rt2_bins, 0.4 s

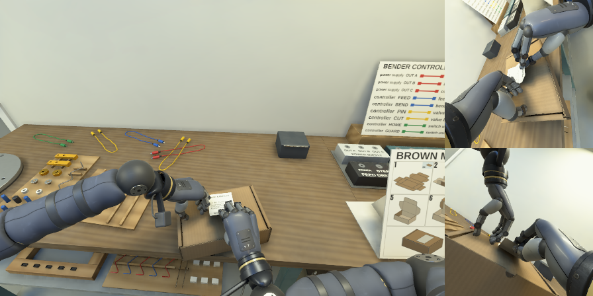R 456 -9 992, 81 25 -53, 51 14 85, 0, tips 16 42 123, 22 51 126, 5 51 124, -12 46 119, -28 48 109. L 475 75 968, 6 1 -100, -50 87 -2, 30, tips 14 -24 124, 21 -69 125, 4 -69 125, -12 -70 122, -27 -72 109. Base. Camera 134 -1 1458, 80 -1 -61, -1 -100 0

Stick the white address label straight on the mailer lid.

0 122 128 130 128 128 142 255 128 128 128 128 128 128 128 128 128 128 128 128 128 128 128 129 126 143 128 128 128 176 129 127 128 129 127 128 128 128 128 128 128 128 128 128 128 128 128 128
